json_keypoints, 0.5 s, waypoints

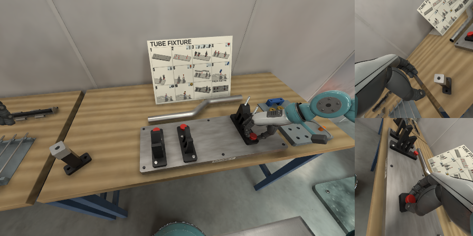R 392 -350 912, 0 -1 -100, 62 78 -1, 20, tips 14 30 124, 22 65 125, 3 64 124. L 396 360 1098, 0 0 -100, -98 17 0, 47, tips 15 -16 125, 24 -77 126, 6 -78 125. Base. Camera 154 -13 1338, 66 -11 -75, -17 -99 0
{"right": {"points": [392.4, -349.2, 1031.9, 379.6, -366.0, 912.1, 404.5, -334.8, 911.7], "thumb": [14.4, 29.6, 123.7], "index": [21.5, 65.3, 124.8], "middle": [3.5, 63.8, 124.0]}, "left": {"points": [395.3, 360.8, 1218.0, 363.0, 366.1, 1097.8, 428.5, 354.6, 1098.1], "thumb": [15.0, -15.9, 124.5], "index": [23.8, -77.4, 125.7], "middle": [6.2, -77.6, 125.1]}, "base": [0.0, 0.0, 0.000]}

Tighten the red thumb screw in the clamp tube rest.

{"right": {"points": [393.2, -348.4, 1032.5, 391.1, -374.4, 912.8, 394.4, -325.2, 912.2], "thumb": [14.8, 24.3, 123.9], "index": [20.8, 70.4, 125.1], "middle": [3.4, 68.0, 124.1]}, "left": {"points": [395.9, 360.6, 1217.8, 363.2, 366.0, 1097.7, 429.4, 354.4, 1098.0], "thumb": [15.2, -15.1, 124.5], "middle": [6.2, -77.7, 125.1]}, "base": [-0.1, -0.6, 0.000]}
